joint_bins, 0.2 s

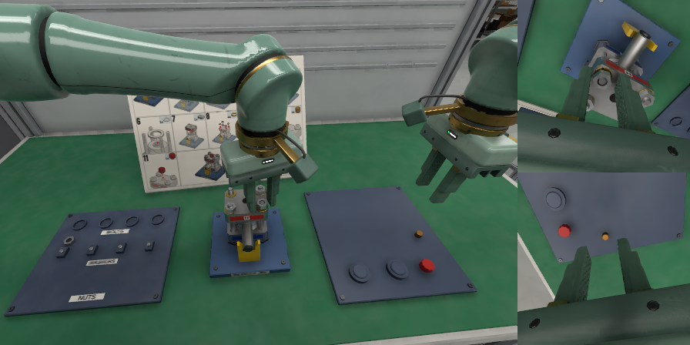R joints 126 59 -105 110 -113 112 -82, 469 -295 142, 0 0 -100, 100 8 0, 30. L joints 122 11 -104 95 -98 94 -108, 460 -6 118, 0 -1 -100, -36 93 0, 26. Torso joints 256. Base. Camera 185 0 430, 75 0 -67, 0 -100 0

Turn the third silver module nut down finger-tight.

128 128 128 128 128 128 128 69 127 128 129 128 126 130 175 61 128 128 128 128
